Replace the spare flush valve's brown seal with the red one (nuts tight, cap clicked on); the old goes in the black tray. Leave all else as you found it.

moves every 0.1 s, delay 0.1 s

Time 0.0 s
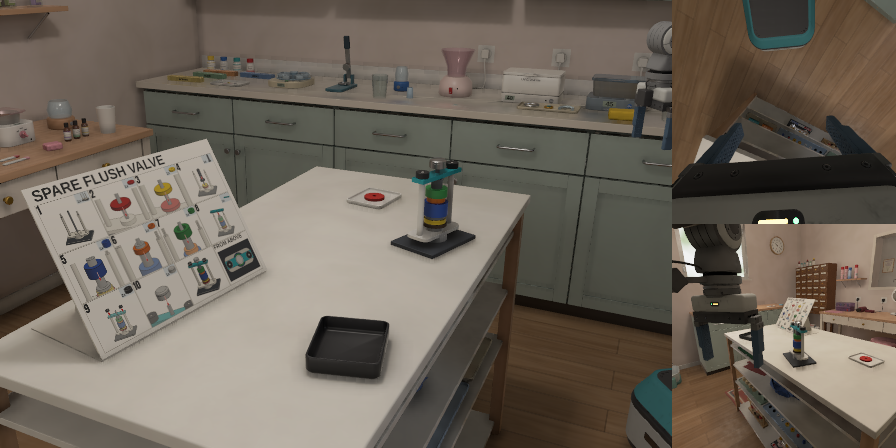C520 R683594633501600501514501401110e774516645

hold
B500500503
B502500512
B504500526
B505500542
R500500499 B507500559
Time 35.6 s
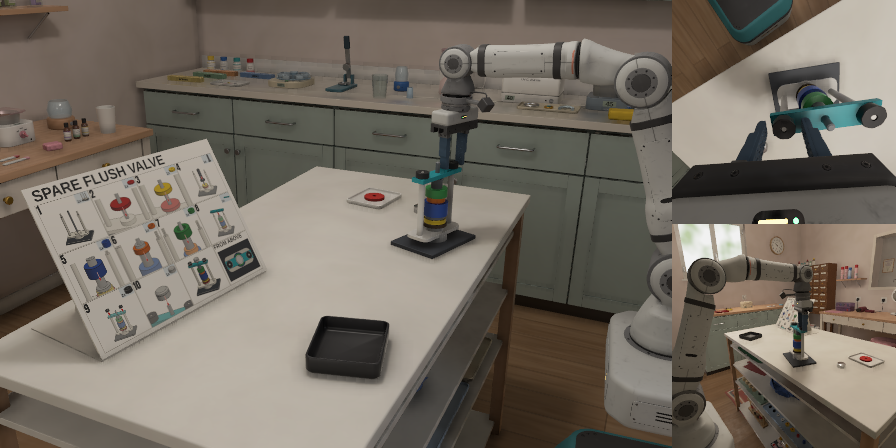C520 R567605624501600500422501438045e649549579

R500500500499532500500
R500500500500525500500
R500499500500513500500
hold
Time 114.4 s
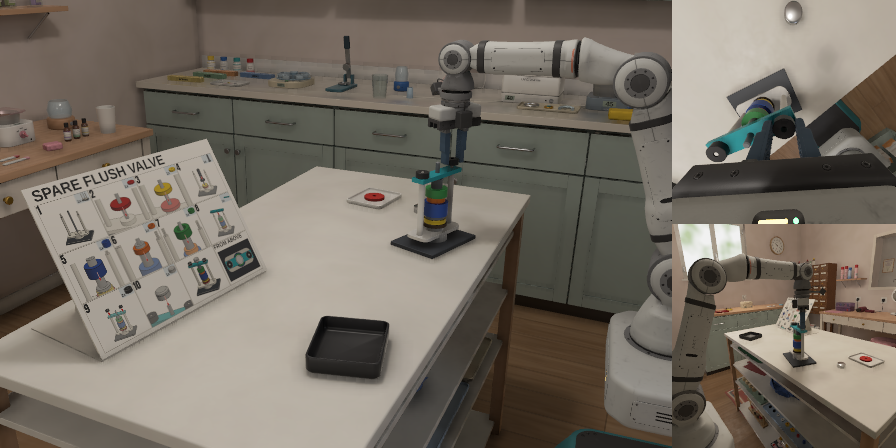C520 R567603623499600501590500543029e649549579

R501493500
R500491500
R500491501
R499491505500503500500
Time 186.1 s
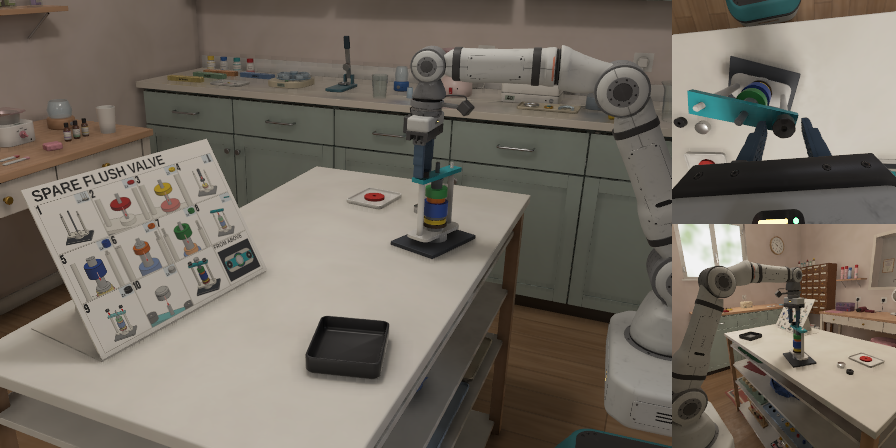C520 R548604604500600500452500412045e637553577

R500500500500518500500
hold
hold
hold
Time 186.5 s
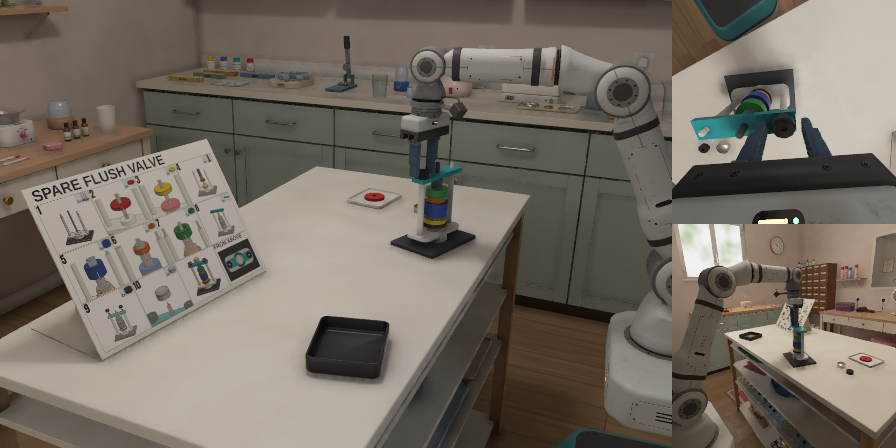C520 R547604604500600501429500429045e637553577

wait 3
R500500499500500500492
hold
hold
R501499500500500500492
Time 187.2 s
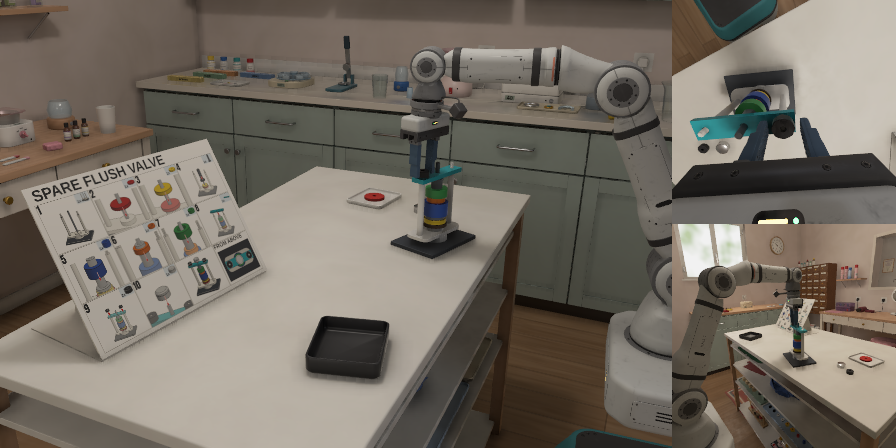C520 R547604604500600501430500429037e637553577

R501499500500500500492
R500500500500500500492
R500500500500500500492
hold
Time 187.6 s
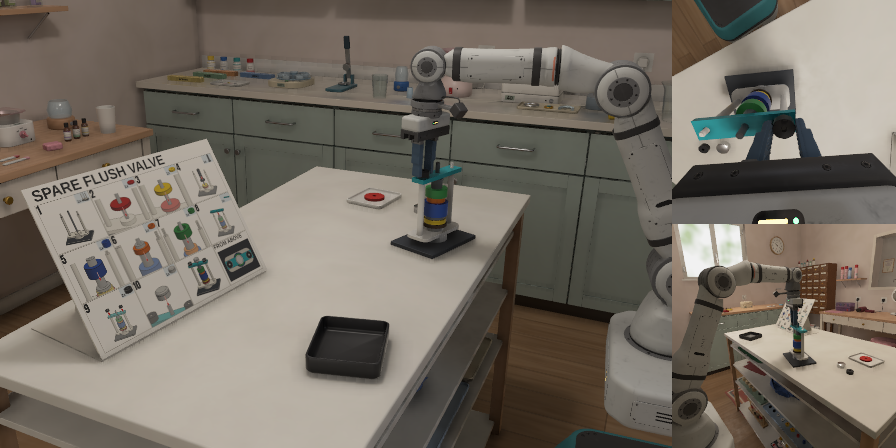C520 R548604604500600501430500429029e638552577

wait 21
R500500500499496500500
R500500500500482500500
R500500500500467500500
R500500500500460500500
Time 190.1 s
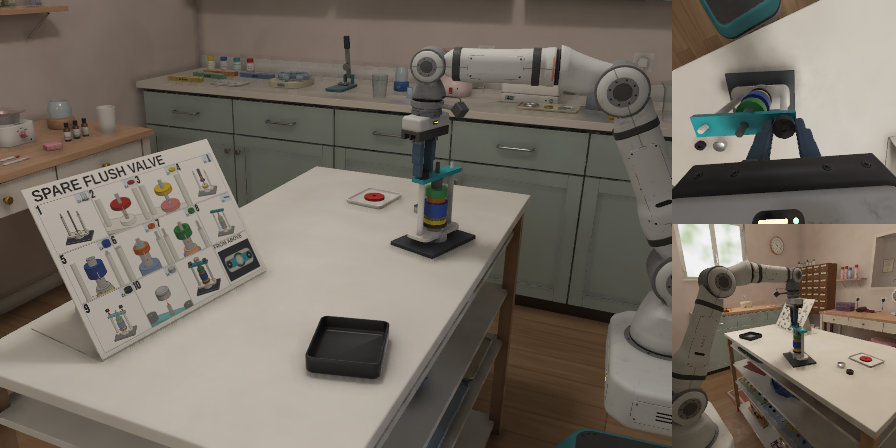C520 R548604604500600500437500422029e637552577

R500500500500459500500
R500500500500459500500
R500500500500459500500
R500500500500459500500
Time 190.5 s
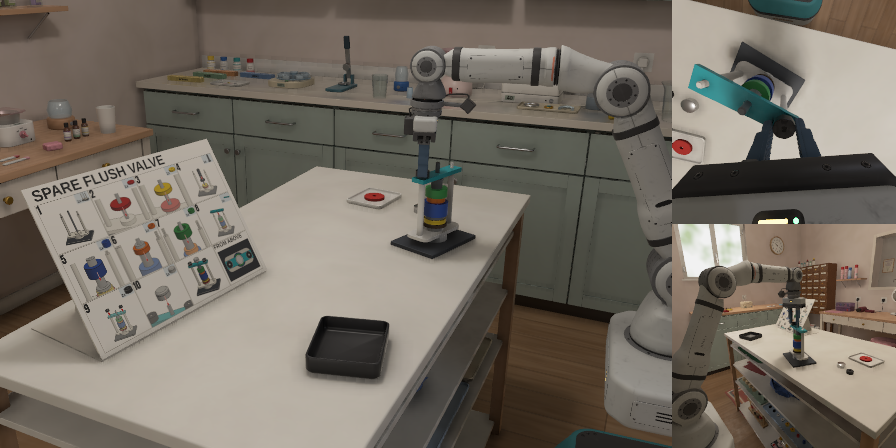C520 R548604604500600500491500400029e637553577

R500500500500458500500
R500500500500458500500
R500500500500459500500
R500500500500459500500
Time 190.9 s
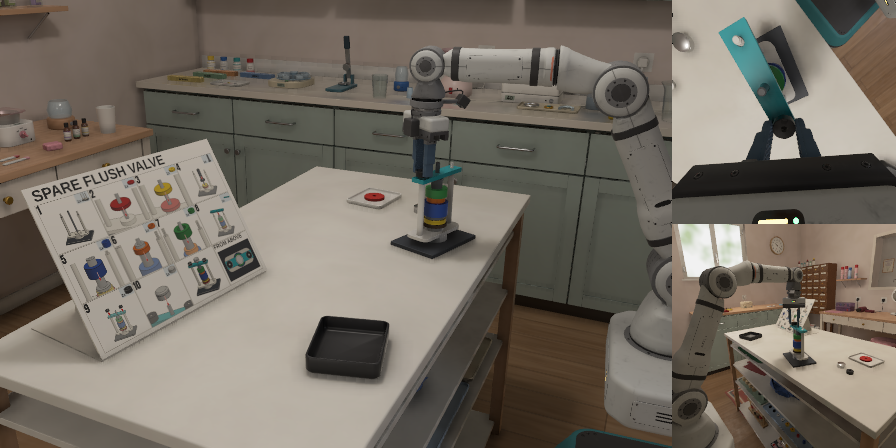C520 R548604604500600500549500413029e637553577

R500500500500459500500
R500500500500459500500
R500500500500459500500
R500500500500459500500
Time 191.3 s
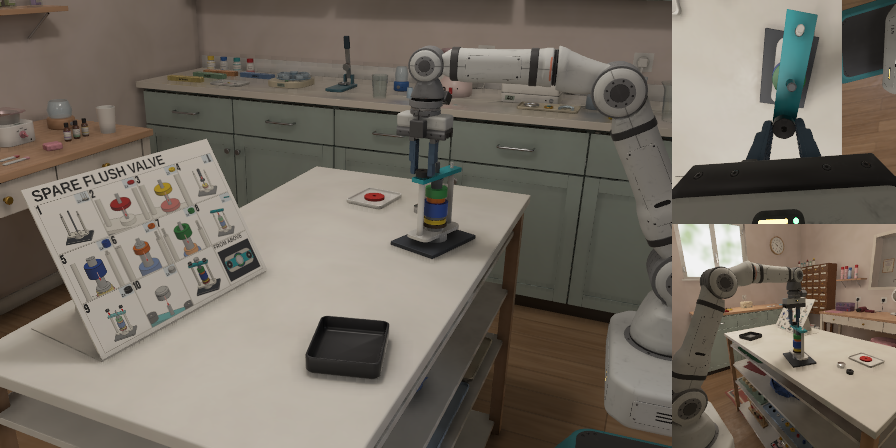C520 R548604604500600500590500455029e636553577

R499500500500459500500
R500499500500458500500
R500499500500458500500
R500499500500459500500
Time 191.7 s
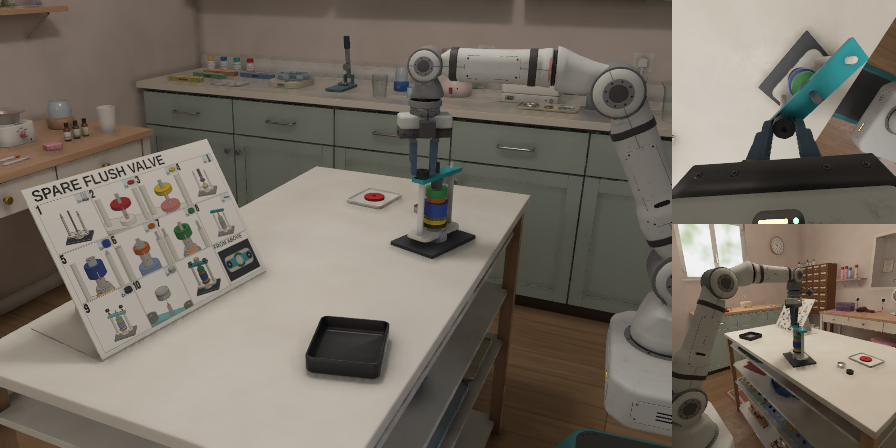C520 R548604604500600500599500514029e636553577

R500499500500459500500
R500499500500463500500
R500499500500477500500
hold
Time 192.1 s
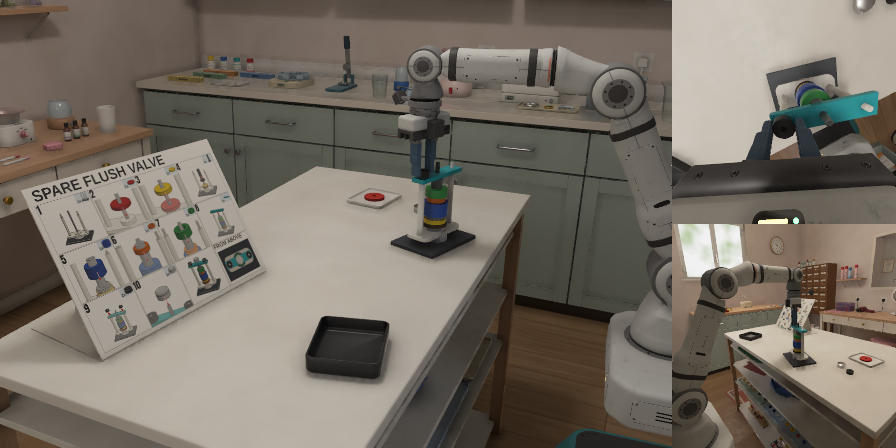C520 R548604604500600500575500566029e636553577

hold
R500500500
hold
R500499500
hold
R500498501
R500500500
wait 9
R500500501
hold
hold
hold
R500500500
hold
hold
R500500500500500500516
hold
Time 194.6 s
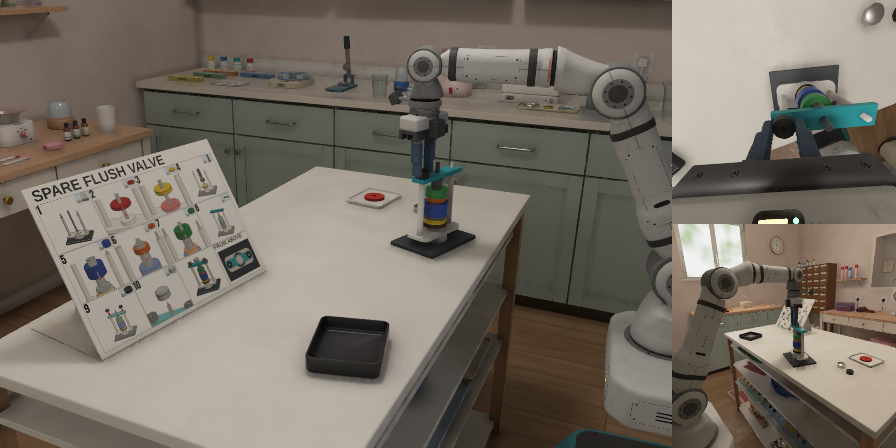C520 R548604604500600500570500571029e636553577

hold
hold
hold
hold
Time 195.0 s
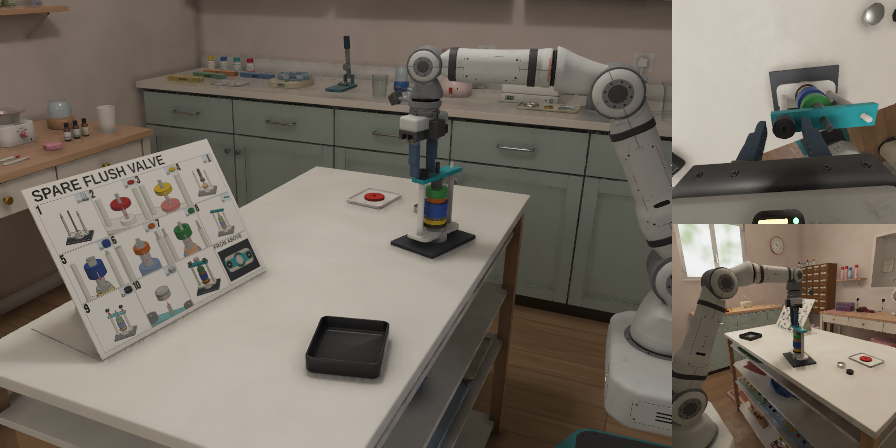C520 R548604604500600500570500571045e636553577

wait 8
R500499500500500500494
hold
R500500500
R500500500500500500494
hold
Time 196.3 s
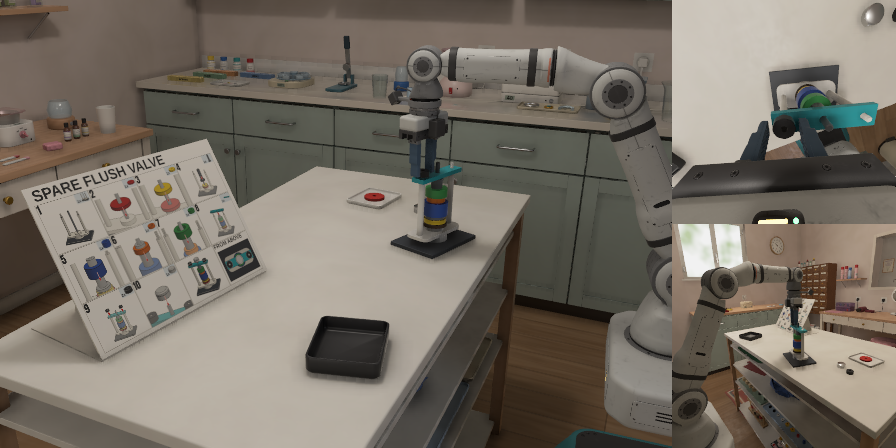C520 R548604604500600500570500571035e636553577

R500500500500500500494
hold
R500500500500500500494
hold
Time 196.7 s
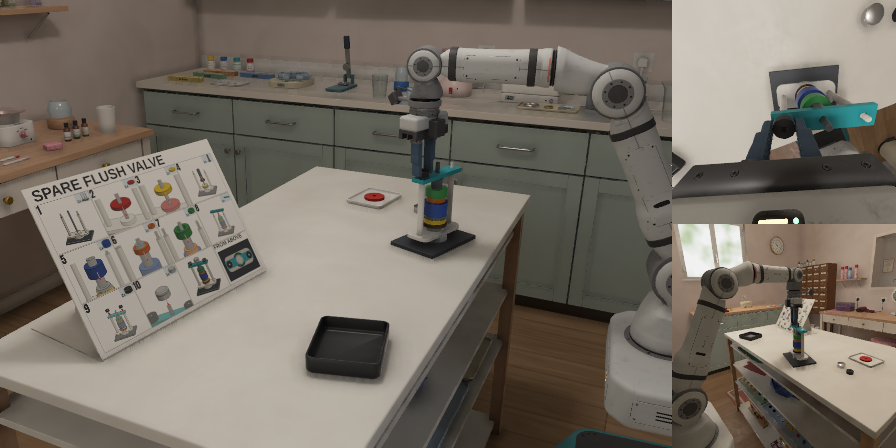C520 R548604604500600500570500571030e635553577

R500500500500500500494
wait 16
R500500500500500500516
hold
hold
hold
hold
hold
hold
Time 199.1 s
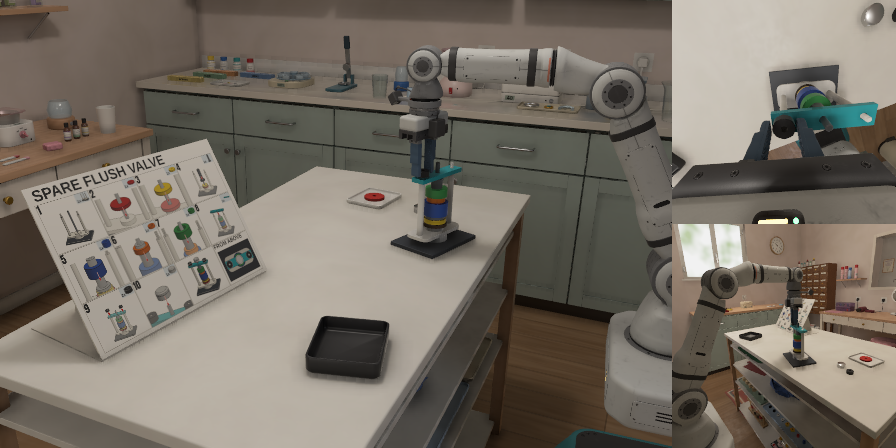C520 R548604604500600500570500571038e635553577

hold
hold
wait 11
R500500500500506500500
R500500500500518500500
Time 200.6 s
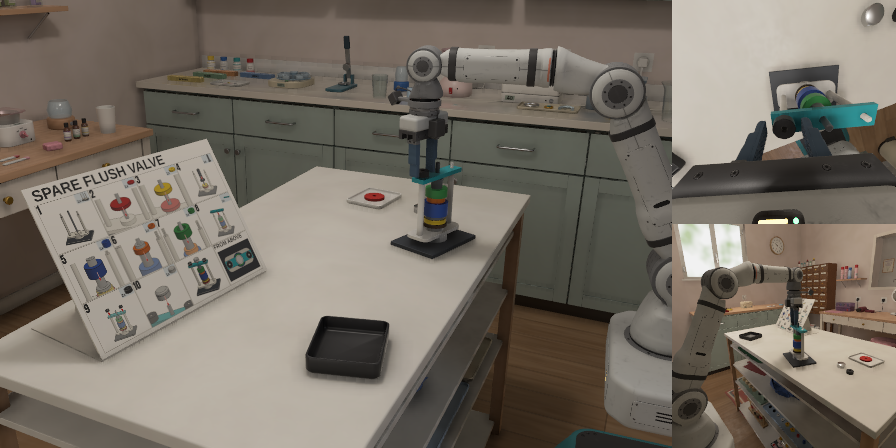C520 R548604604500600500571500570045e635553577

R500500500500528500500
R500499500501532500500
R501499500501532500500
R501500500501531500500
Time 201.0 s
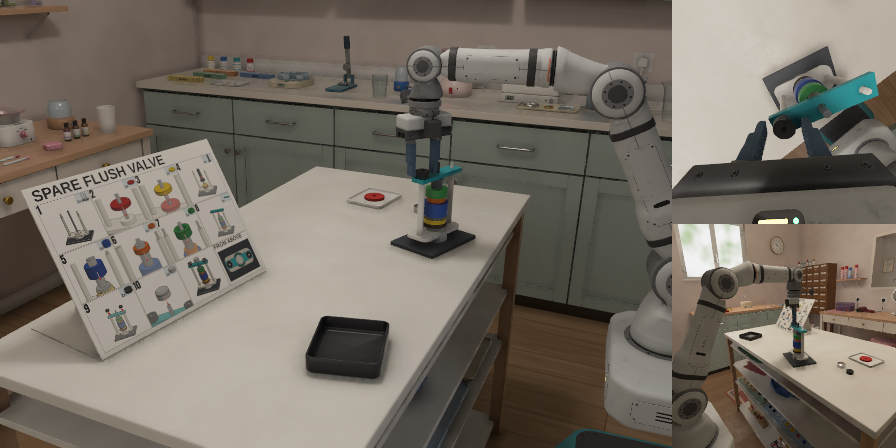C520 R548604604500600500593500537045e635553577

R500500500500532500500
R500500500500532500500
R500500500500532500500
R500499500501532500500
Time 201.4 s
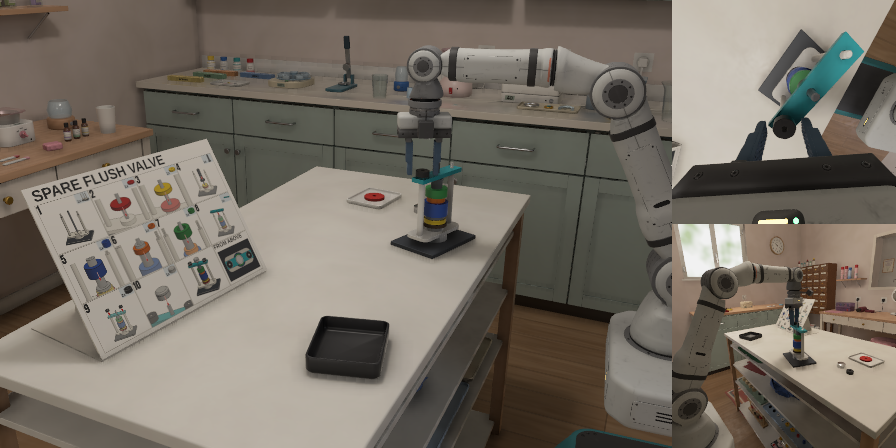C520 R548604604500600500600500492045e636553577

R500499500501532499500
R500500499500531499500
R500500500500531500500
R500500500501532500500
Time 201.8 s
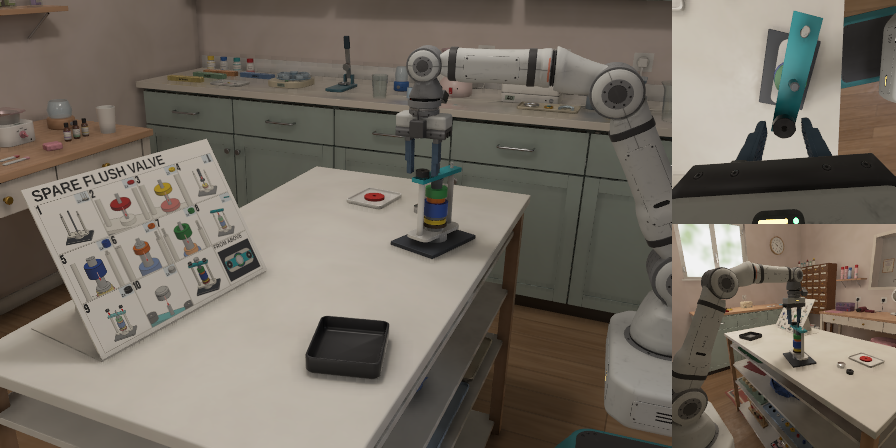C520 R548604604501600501586499449045e635553577

R500500500501532500500
R500500500500532500500
R501500500500532500500
R501499500500532500500
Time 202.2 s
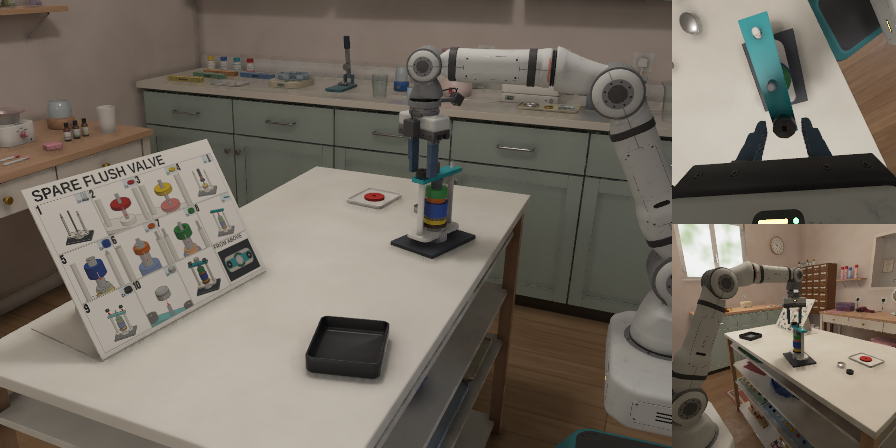C520 R548604604502600501553500415045e635553577

R500500500501532500500
R500500500501532500500
R500500500500532500500
R500499500500532500500
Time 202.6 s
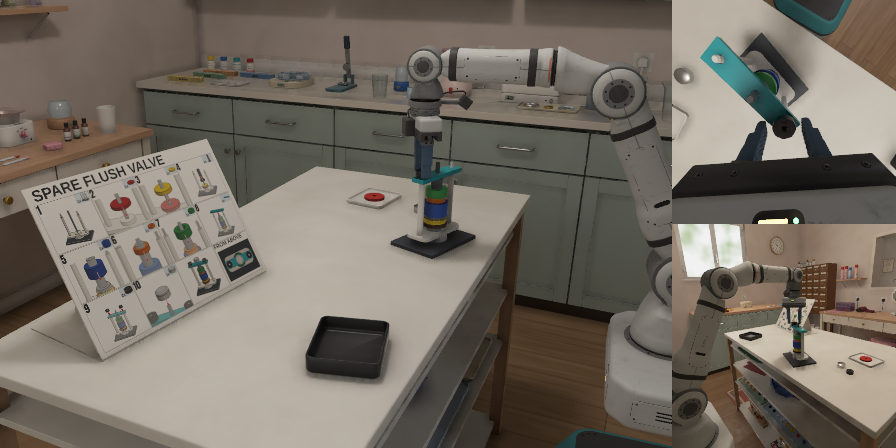C520 R548604604502600501510501400045e636553577

R500499500500532500500
R500500499501531500500
R500500500501531500500
R500500500500532500500
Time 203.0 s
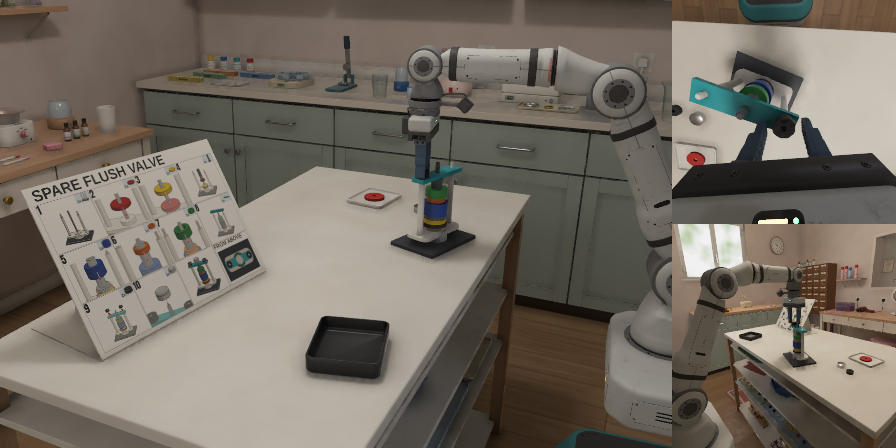C520 R548604604502600501464501407045e636553577

R500500501500532500500
R501500500500526500500
R501500500500514500500
hold
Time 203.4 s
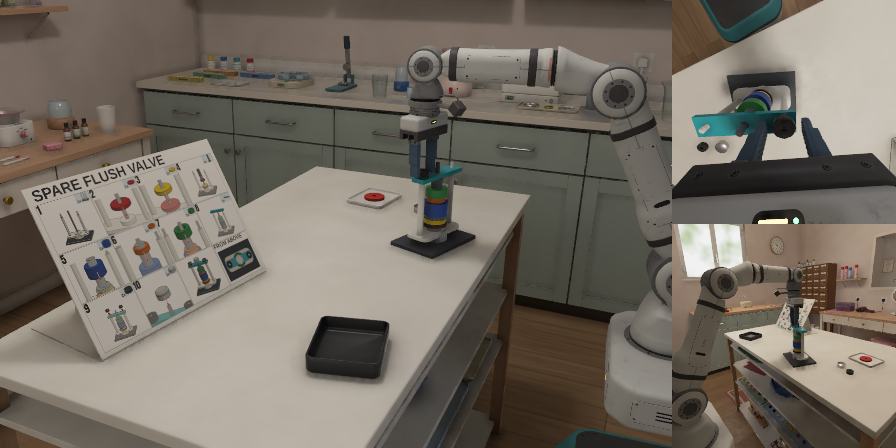C520 R548604604503600500430502428045e636553577

R500499500
hold
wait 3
R500500500500500500494
hold
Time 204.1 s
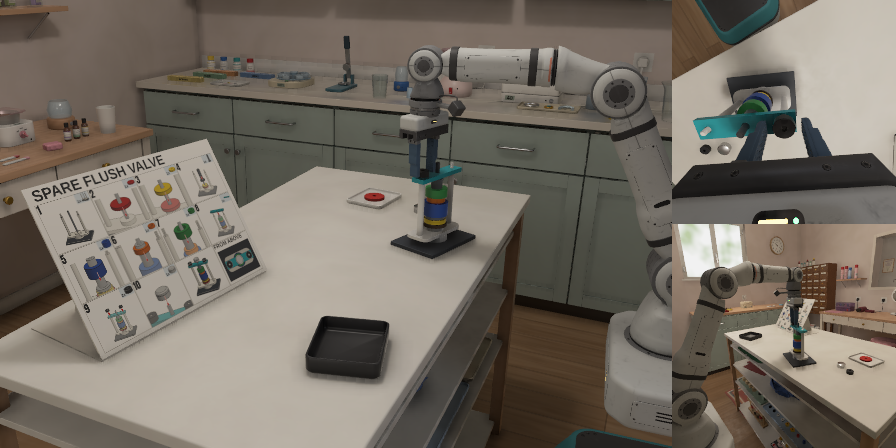C520 R548604604502600500430501429045e636553577

hold
R500500500500500500494
R500500500500500500494
R500500500500500500494
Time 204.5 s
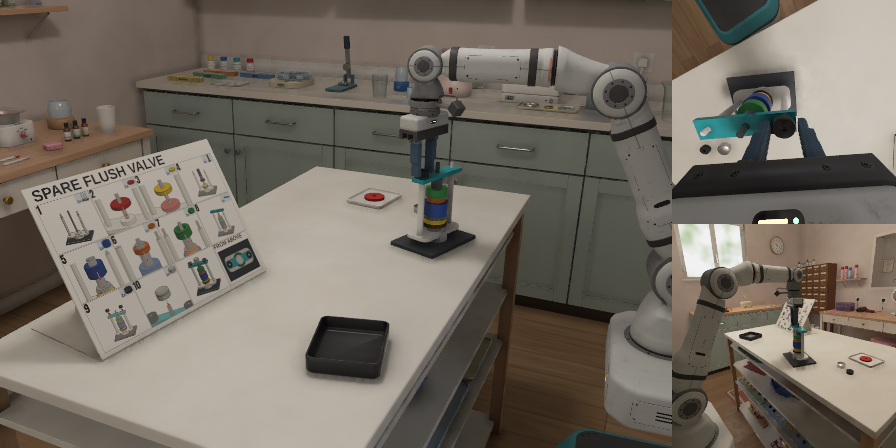C520 R548604604502600500430501429036e636553577

R500500500500500500494
R500500500500500500494
hold
R500500500500500500494
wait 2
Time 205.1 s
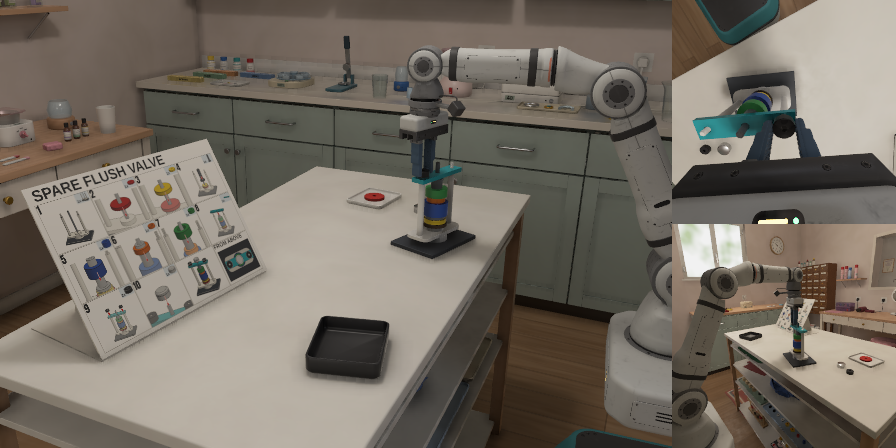C520 R548604604503600500430501429029e636553577

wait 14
R500500500500497500500
R500500500500491500500
R500500500500486500500
R500500500500484500500
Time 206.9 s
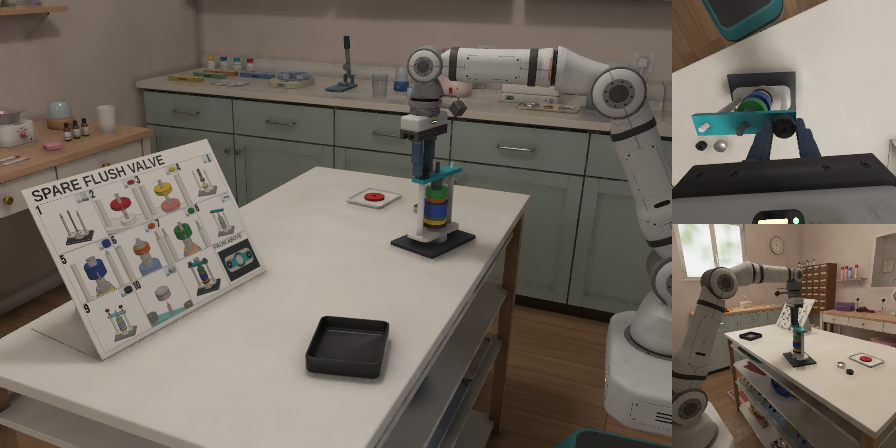C520 R548604604503600500436501423029e636553577

R500500500500484500500
R500500500500484500500
R500500500500484500500
R500500500500484500500
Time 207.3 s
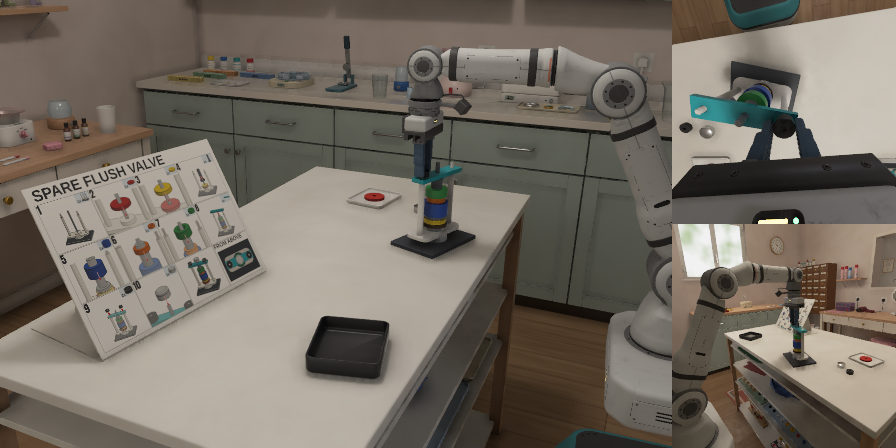C520 R548604604503600500455501411029e636553577

R500500500499484500500
R500500500499484500500
R500500500500484500500
R500500500500484500500
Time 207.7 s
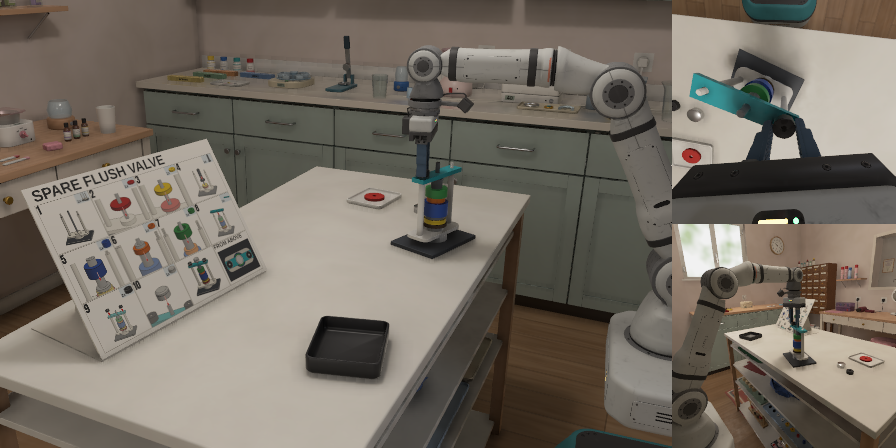C520 R548604604503600501477501403029e636553577

R500500500499484500500
R500500500499484500500
R500500500499484500500
R500500500500484500500
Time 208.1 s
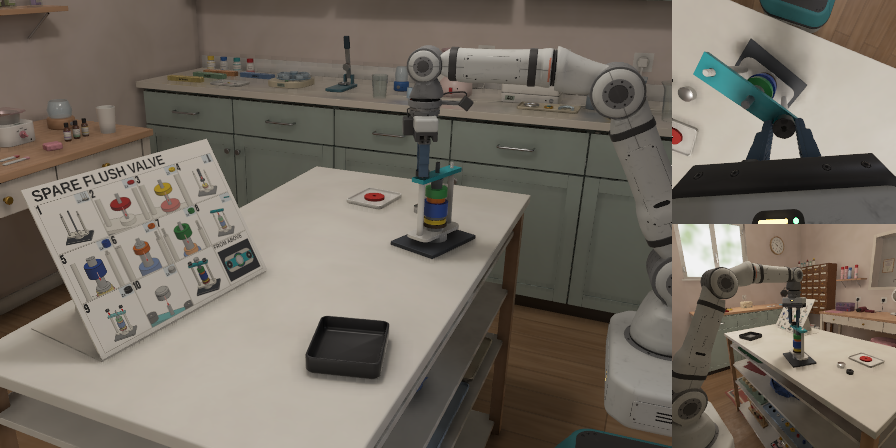C520 R548604604502600501500501400029e636553577

R500500500499485500500
R500499500499485500500
R500499500500487500500
R500499500500493500500
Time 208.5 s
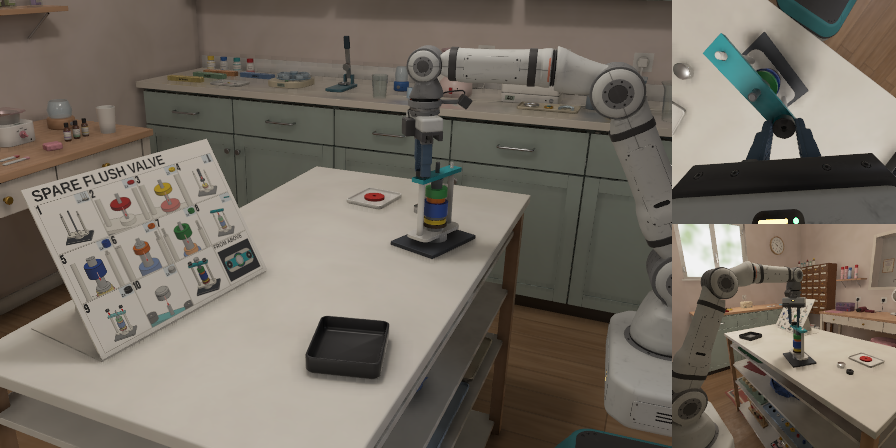C520 R548604604502600501522500403029e636553577

hold
hold
R500499500499493500500
R500499500499478500500
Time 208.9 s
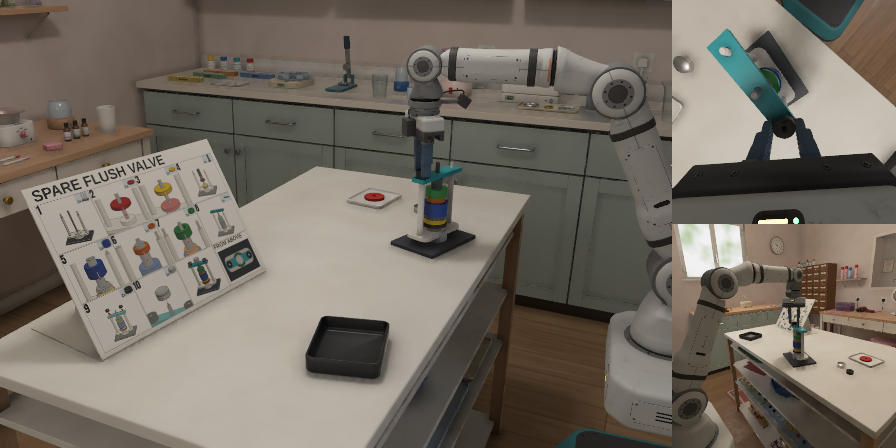C520 R548604604502600501527501404029e636553577

R500499500499466500500
R500499500499462500500
R500499500499462500500
R500499500499462500500
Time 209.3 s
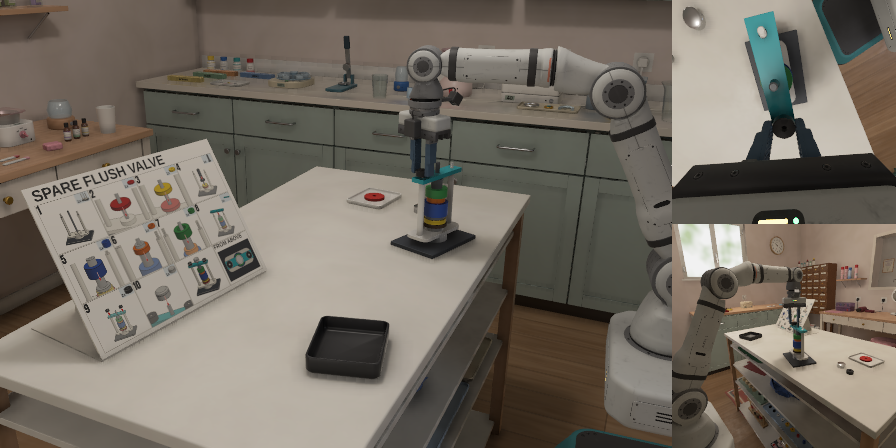C520 R548604604502600501568500427029e636553577

R501500500499462500500
R501500500499462500500
R500500500499461500500
R500500500499461500500
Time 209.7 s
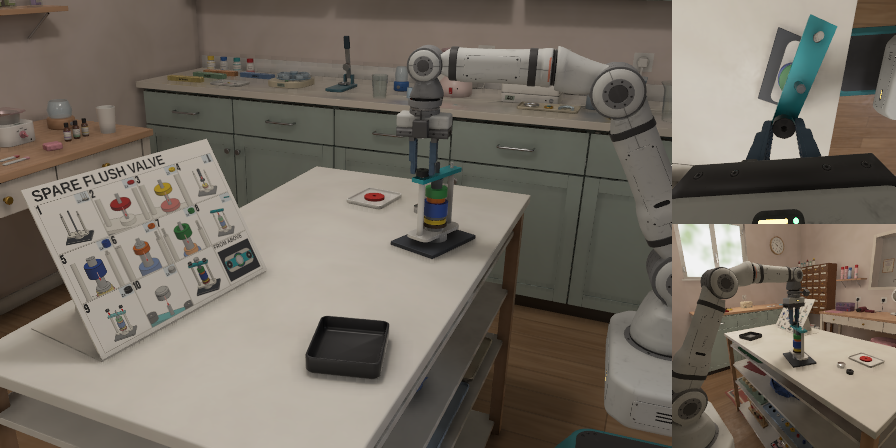C520 R548604604501600501596499473029e636553577

R500500500499462500500
R501500500500462501500
R500500500500462501500
R500500500499462500500
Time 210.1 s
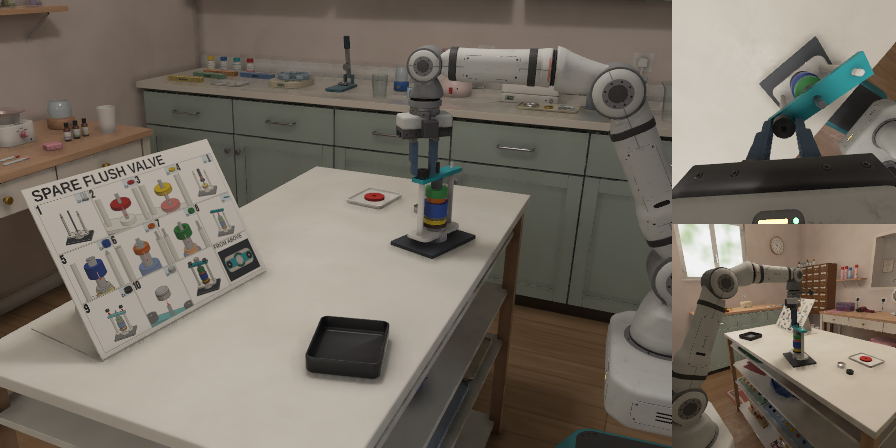C520 R548604604500600500596500529029e636553577

R500500500499461500500
R500499500500468500500
R500500500500483500500
R500500500
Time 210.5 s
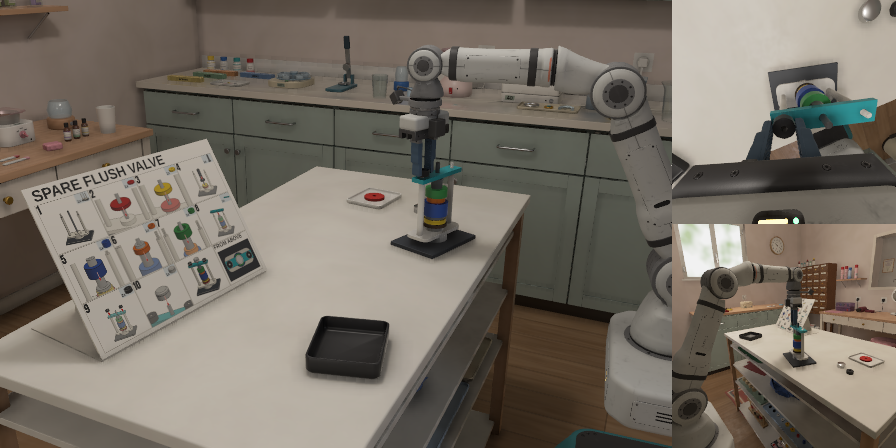C520 R548604604500600500571500570029e636553577

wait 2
R500500500500500500500
R500499500
hold
R500498500
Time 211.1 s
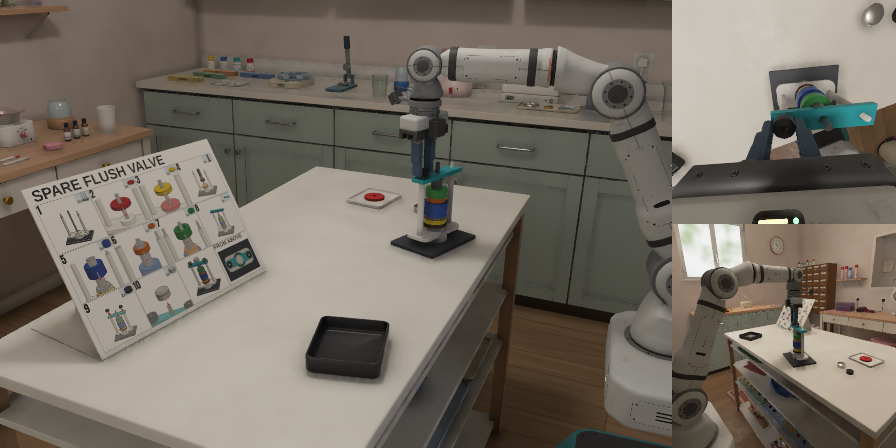C520 R548604604500600499570500571029e636553577

hold
hold
R500499500
hold
R500498500
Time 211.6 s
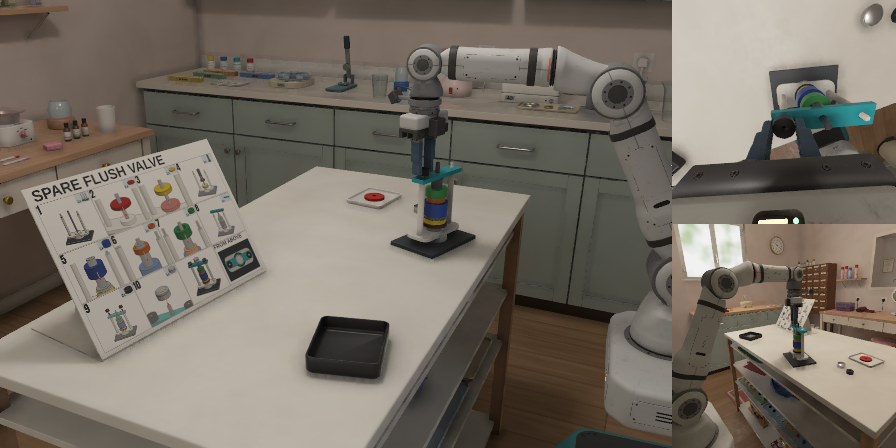C520 R548603604500600499570500571029e635553577

hold
hold
R500499500
hold
hold
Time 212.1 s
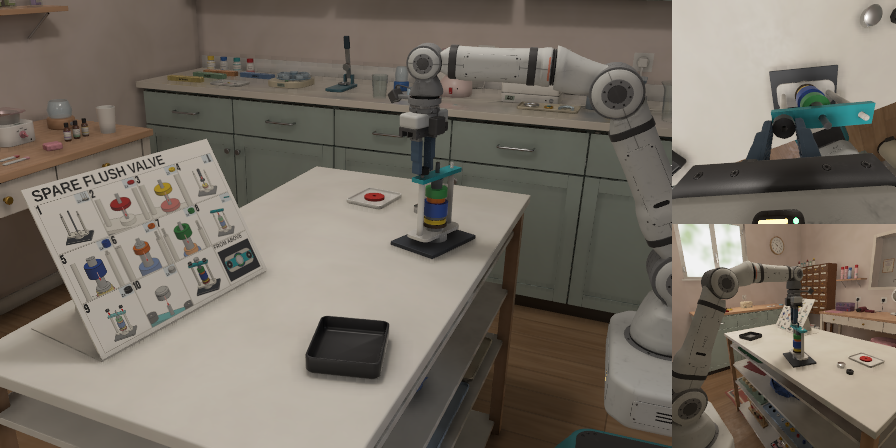C520 R548603604500600499570500571029e635554577

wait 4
R500496500500500500490
R500493500
R500491500
R500491501
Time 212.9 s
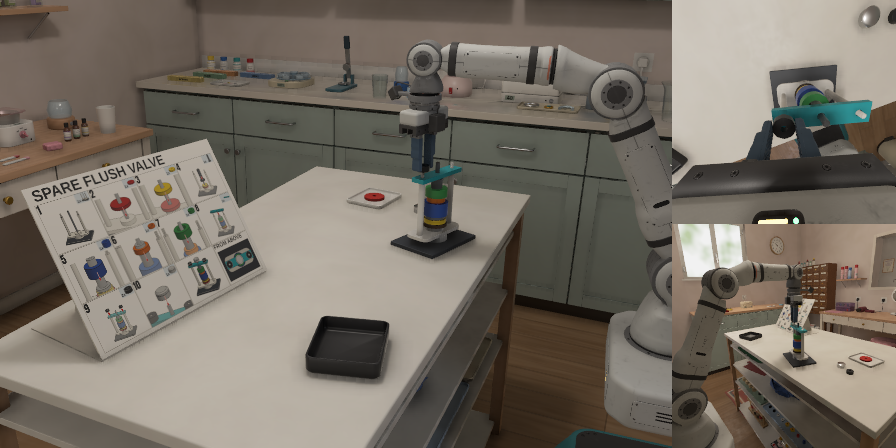C520 R548601604500600499570500571029e635554577

R499490506500503500500
R499489514500506500500
R501489524500510500500
R505490532500512500500
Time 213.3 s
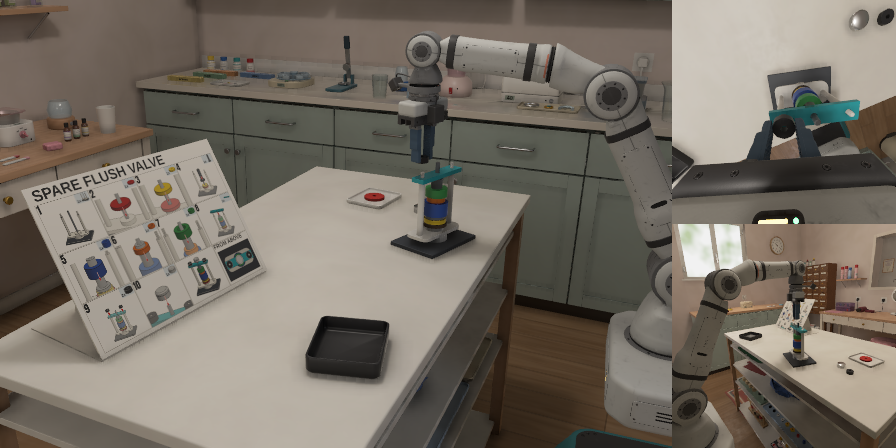C520 R548597608500600499574500567029e634555579

R508493537500515500500
R510497540501516500500
R512500541501516500500
R514501542501516500500
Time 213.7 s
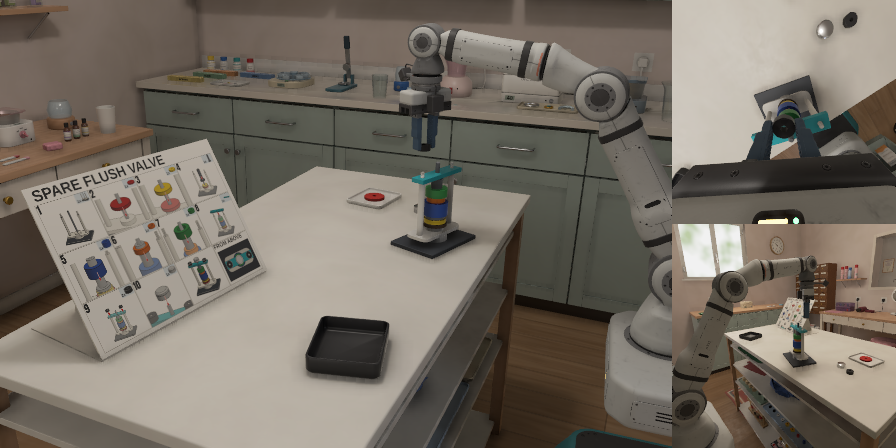C520 R551594624500600500587500549029e632556585

R515503541500517500500
R515504540500517500500
R516504540501517500500
R516504540501516500500
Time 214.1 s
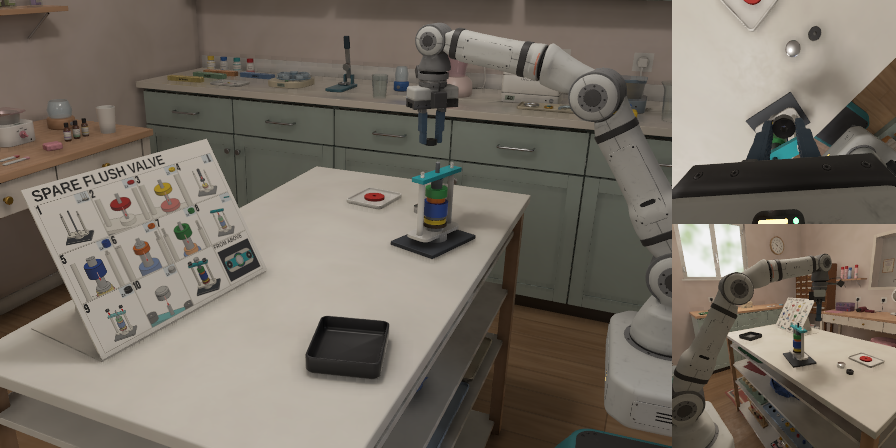C520 R558596641500600499596500527029e633558592

R516507539501516500500
R515510539500517500500
R515512540500517500500
R515515542501516500500
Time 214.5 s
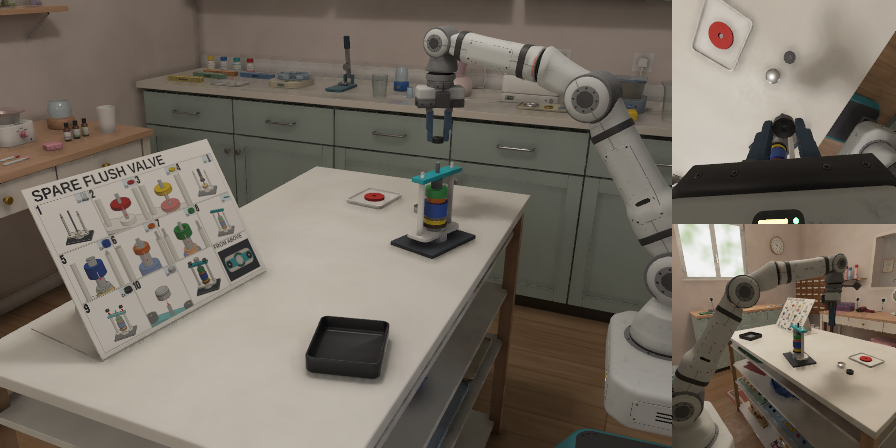C520 R564599657500600500600500503029e633560599

R516519540501516500500
R517523536501517500500
R517527533500517500500
R515530531500516500500
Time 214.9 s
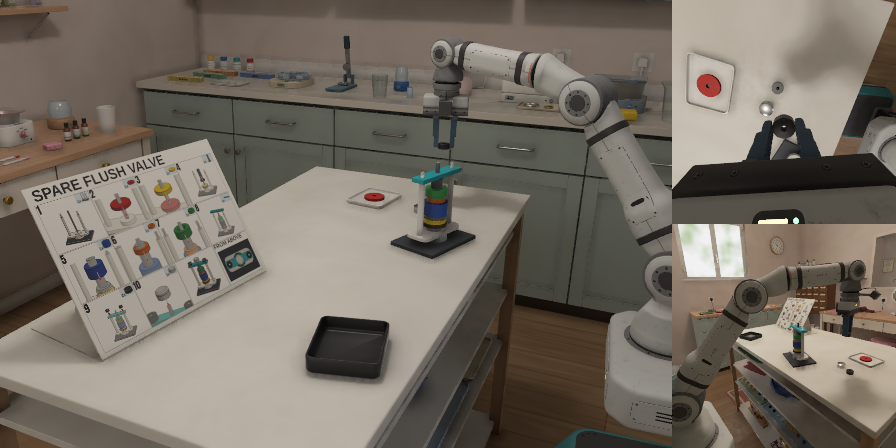C520 R571608673500600501598500479029e634564607

R513534528501516500500
R511536524501517500500
R508539518501517500500
R506540513500516500500
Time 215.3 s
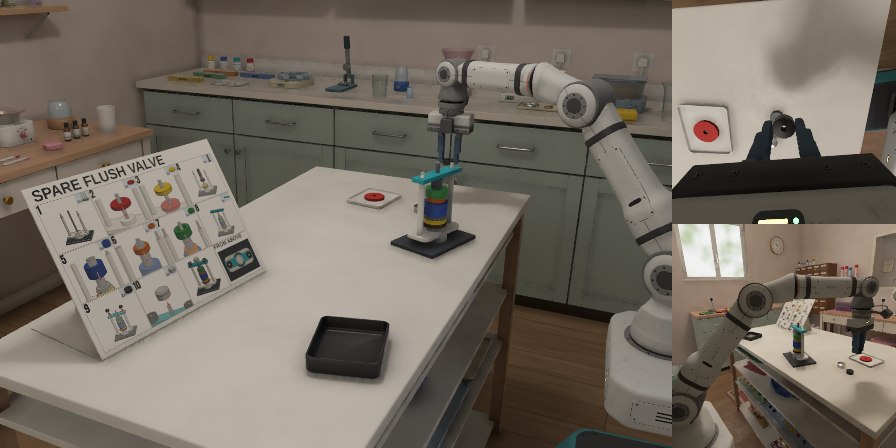C520 R576622684500600501590500456029e635567613

R504537507500514500500
R503533505501513500500
R502529503501512500500
R502525501500510500500
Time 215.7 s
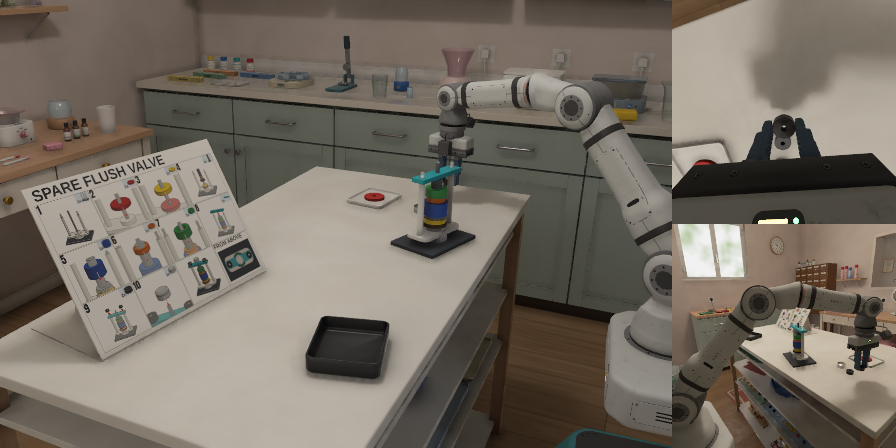C520 R578638688500600501579501438029e635568616

R502520500500508500500
R502515500500506501500
R501508500
R501502500500501500500
